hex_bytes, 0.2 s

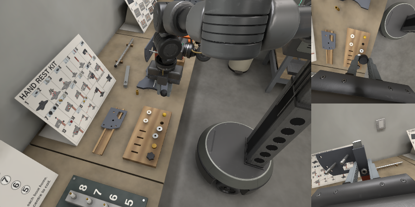R 26 533 808, -94 -1 34, 34 0 94, 27. L 37 542 510, 0 100 0, 96 0 -28, 27. Base. Camera 771, 1 77 64, 100 -1 0

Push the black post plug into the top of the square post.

7FA8017FB80D7F67EFFFF800800800800800800E3C800800800
